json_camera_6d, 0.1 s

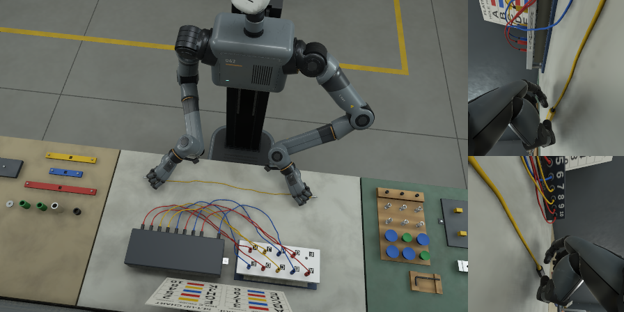R -342 91 1476, -74 24 63, -26 76 -60, 13, tips 17 26 108, 26 66 109, 6 44 75, -13 41 66. L 301 162 1461, 69 41 59, -4 -80 60, 13, tips 17 -26 108, 26 -66 109, 6 -43 75, -13 -40 67. Base. Camera 1394, 3 -44 -90
{"right": {"position": [-0.342, 0.091, 1.476], "rotation": [0.622, 0.602, 0.500, -0.256, 0.760, -0.597], "gripper": 0.013, "thumb": [0.017, 0.026, 0.108], "index": [0.026, 0.066, 0.109], "middle": [0.006, 0.044, 0.075], "ring": [-0.013, 0.041, 0.066]}, "left": {"position": [0.301, 0.162, 1.461], "rotation": [-0.720, 0.443, 0.534, -0.044, -0.798, 0.601], "gripper": 0.013, "thumb": [0.017, -0.026, 0.108], "index": [0.026, -0.066, 0.109], "middle": [0.006, -0.043, 0.075], "ring": [-0.013, -0.040, 0.067]}, "base": [0.000, 0.000, 0.000]}

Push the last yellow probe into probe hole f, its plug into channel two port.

{"right": {"position": [-0.342, 0.095, 1.484], "rotation": [0.622, 0.602, 0.500, -0.256, 0.760, -0.597], "gripper": 0.013, "thumb": [0.017, 0.026, 0.108], "index": [0.026, 0.066, 0.109], "middle": [0.006, 0.044, 0.075], "ring": [-0.013, 0.041, 0.066]}, "left": {"position": [0.300, 0.167, 1.470], "rotation": [-0.721, 0.442, 0.534, -0.043, -0.797, 0.602], "gripper": 0.013, "thumb": [0.017, -0.026, 0.108], "index": [0.026, -0.066, 0.109], "middle": [0.006, -0.043, 0.075], "ring": [-0.013, -0.040, 0.067]}, "base": [0.000, 0.000, 0.000]}
